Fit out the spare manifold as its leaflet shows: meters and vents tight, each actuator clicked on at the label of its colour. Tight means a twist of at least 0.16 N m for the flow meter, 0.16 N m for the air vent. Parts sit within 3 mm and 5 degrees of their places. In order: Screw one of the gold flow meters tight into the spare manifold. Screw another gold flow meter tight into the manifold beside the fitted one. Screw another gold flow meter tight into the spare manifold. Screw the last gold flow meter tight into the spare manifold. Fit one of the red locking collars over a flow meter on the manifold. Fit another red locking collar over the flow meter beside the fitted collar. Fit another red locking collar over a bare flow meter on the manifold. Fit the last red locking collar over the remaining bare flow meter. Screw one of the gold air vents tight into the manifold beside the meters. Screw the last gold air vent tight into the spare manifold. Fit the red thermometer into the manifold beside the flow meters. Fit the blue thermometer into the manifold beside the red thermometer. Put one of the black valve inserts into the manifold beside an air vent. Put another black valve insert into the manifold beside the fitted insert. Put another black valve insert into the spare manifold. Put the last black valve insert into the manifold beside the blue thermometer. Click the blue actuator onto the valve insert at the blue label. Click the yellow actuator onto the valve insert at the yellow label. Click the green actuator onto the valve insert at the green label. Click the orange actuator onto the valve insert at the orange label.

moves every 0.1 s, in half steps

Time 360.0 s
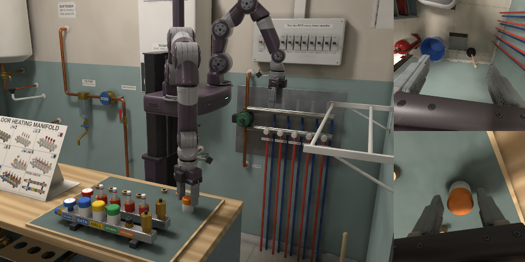C516 R499653542500600500571500429047e497527551 L600594678500600500550500587094e564478689

R499502502500500500460
R499500504500500500490
R499498504500500500490
R499488504500500500490
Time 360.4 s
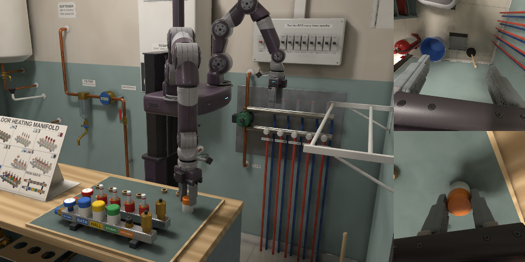C516 R499653542500600500571500429038e497527551 L600594679500600500550500587094e564478689

R499474502
R497450497
R489430489500502500500
R470416472500510500500
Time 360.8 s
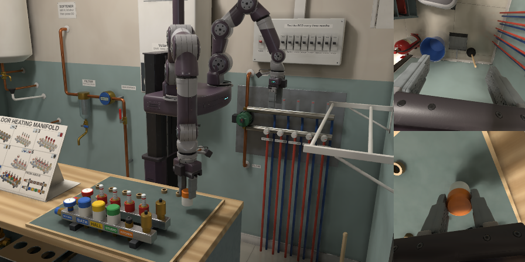C516 R498644541500600499571500429038e496518554 L600594678500600500550500587094e564478689

R450412451502518501500
R431420432502522501500
R422430418500526500500
R416442411500528500500
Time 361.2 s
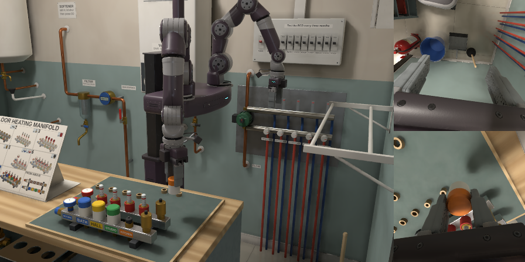C516 R485628528501600500559500419038e486507556 L600594679500600500550500587094e564478689

R413452406499530502500
R412466405499532502500
R413478406499532502500
R416498411499528502500
